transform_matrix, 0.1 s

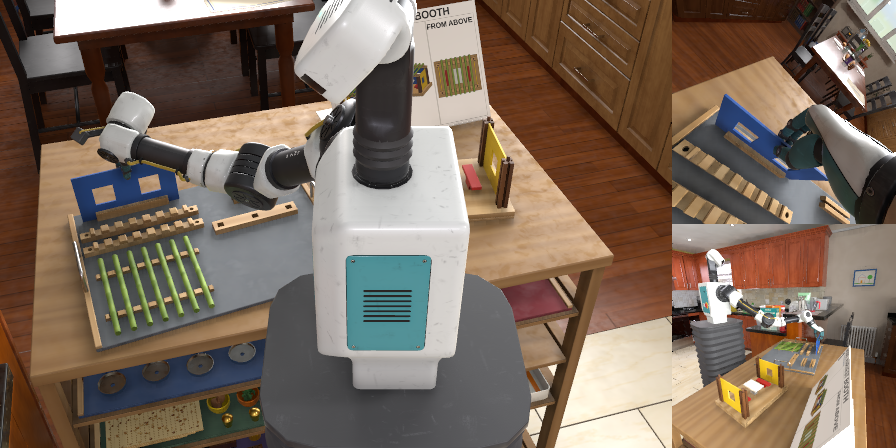R 518 -635 112, 0 0 -100, 50 -87 0, 0, tips 18 41 124, 22 55 125, 5 53 125, -13 51 121, -28 51 109. Base. Camera 22 703 1076, 3 -77 -64, -100 -2 -2
matrix: 0.866 0.500 0.004 0.518 0.500 -0.866 -0.002 -0.635 0.002 0.003 -1.000 0.112; gripper: 0.000; thumb: 0.018 0.041 0.124; index: 0.022 0.055 0.125; middle: 0.005 0.053 0.125; ring: -0.013 0.051 0.121; little: -0.028 0.051 0.109
base: 0.000 0.000 0.000

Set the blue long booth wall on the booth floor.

matrix: 0.866 0.500 0.003 0.518 0.500 -0.866 -0.001 -0.635 0.002 0.002 -1.000 0.114; thumb: 0.020 0.073 0.107; index: 0.020 0.036 0.117; middle: 0.005 0.045 0.120; ring: -0.012 0.048 0.119
base: 0.000 0.000 0.001
